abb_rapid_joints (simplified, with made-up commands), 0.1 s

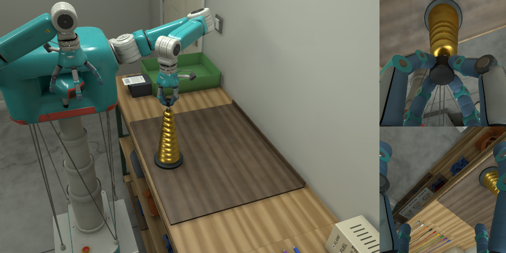R joints 112 16 -50 74 106 -115 0, 351 51 451, 0 0 -100, 0 100 0, 126, tips 0 -73 123, 72 0 123, 0 72 123, -72 0 123. L joints 95 103 -78 133 -67 89 74, 300 365 304, 0 0 -100, 92 40 0, 22, tips 0 18 123, 19 0 123, 0 -18 123, -16 0 123. Torso joints 533. Base. Camera 1346 36 998, -75 30 -60, 35 94 3
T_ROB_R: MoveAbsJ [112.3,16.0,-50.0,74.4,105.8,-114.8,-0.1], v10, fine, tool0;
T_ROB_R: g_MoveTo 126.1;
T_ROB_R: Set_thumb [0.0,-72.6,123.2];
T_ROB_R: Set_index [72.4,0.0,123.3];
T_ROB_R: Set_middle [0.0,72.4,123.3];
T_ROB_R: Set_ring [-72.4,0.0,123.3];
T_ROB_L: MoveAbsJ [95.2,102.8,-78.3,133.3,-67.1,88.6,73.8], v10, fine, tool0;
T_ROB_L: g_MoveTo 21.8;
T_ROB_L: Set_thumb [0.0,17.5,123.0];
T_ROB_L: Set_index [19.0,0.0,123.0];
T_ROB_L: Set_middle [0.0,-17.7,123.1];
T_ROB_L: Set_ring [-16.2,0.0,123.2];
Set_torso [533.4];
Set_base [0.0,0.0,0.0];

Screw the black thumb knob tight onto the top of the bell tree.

T_ROB_R: Set_thumb [0.0,-72.5,123.2];
T_ROB_L: MoveAbsJ [94.6,102.5,-78.6,133.7,-67.8,87.9,74.2], v40, fine, tool0;
T_ROB_L: g_MoveTo 7.4;
T_ROB_L: Set_thumb [0.0,8.5,119.1];
T_ROB_L: Set_index [4.7,0.0,116.5];
T_ROB_L: Set_middle [0.0,-3.6,116.7];
T_ROB_L: Set_ring [-2.4,0.0,116.2];
